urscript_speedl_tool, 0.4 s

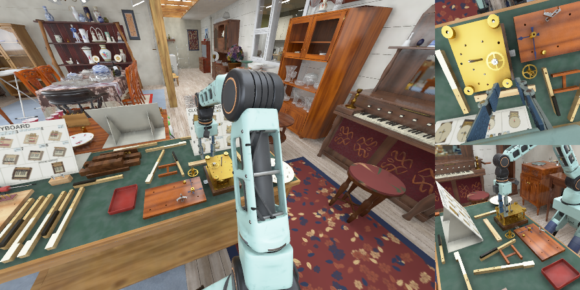R -53 475 589, 0 100 0, -93 0 -37, 42. Base. Camera 602, 0 58 81, 100 0 0

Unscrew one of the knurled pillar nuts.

speedl(in_tool([0.003, 0.001, 0.019, 0.00, 0.00, 0.00]), a=5)
rq_move(176)
set_base([0.000, 0.000, 0.000])
